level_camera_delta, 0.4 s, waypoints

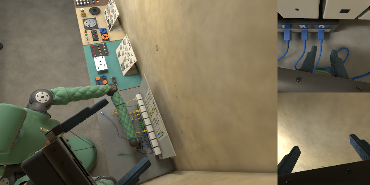R -2 252 49, 76 0 65, 60 36 -71, 110. L 194 1524 215, 49 87 4, 8 1 -100, 31. Base. Camera 2463, 9 89 45, 100 -10 0

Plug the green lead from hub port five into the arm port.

R501500502500500500500 L473499490500559504500 B500500500
